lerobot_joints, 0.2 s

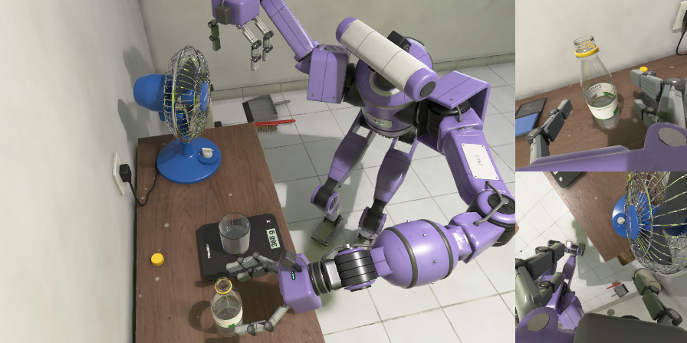R joints 60 138 12 92 139 -115 27, 419 -342 1161, 0 0 -100, 0 -100 0, 128. L joints 123 59 -77 74 -65 25 -24, 882 -30 924, 57 -72 -40, -79 -62 0, 110. Torso joints 208. Camera 1118 170 1662, -56 -36 -74, -54 84 0
{"right_j1.pos": 60.4, "right_j2.pos": 137.8, "right_j3.pos": 11.7, "right_j4.pos": 92.3, "right_j5.pos": 139.1, "right_j6.pos": -115.5, "right_j7.pos": 26.8, "right_grip.pos": 100, "left_j1.pos": 123.1, "left_j2.pos": 59.2, "left_j3.pos": -76.6, "left_j4.pos": 73.7, "left_j5.pos": -64.8, "left_j6.pos": 24.6, "left_j7.pos": -23.9, "left_grip.pos": 86, "t1.pos": 208.1}

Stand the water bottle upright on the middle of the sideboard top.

{"right_j1.pos": 60.4, "right_j2.pos": 137.9, "right_j3.pos": 11.8, "right_j4.pos": 92.3, "right_j5.pos": 139.0, "right_j6.pos": -115.4, "right_j7.pos": 26.7, "right_grip.pos": 100, "left_j1.pos": 123.6, "left_j2.pos": 65.0, "left_j3.pos": -76.2, "left_j4.pos": 79.7, "left_j5.pos": -64.7, "left_j6.pos": 25.6, "left_j7.pos": -22.3, "left_grip.pos": 86, "t1.pos": 208.1}
